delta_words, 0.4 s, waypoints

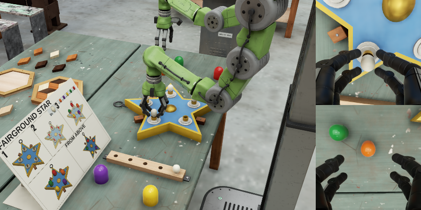R 34 766 1661, 0 100 0, -34 0 -94, 82, tips 18 -49 147, 18 49 147, -18 49 147, -18 -49 147. L -14 854 1187, 0 100 -1, 98 0 -18, 24, tips 18 20 147, 18 -20 146, -18 -20 146, -18 20 146. Base. Camera 941, 0 57 82, 100 0 0

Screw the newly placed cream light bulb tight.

R tipaway 0 open 1t500500500i500500500m500500500r500500500 L right 0 ccw 2 close 3t500497500i500502500m500502500r500498500 B500500500
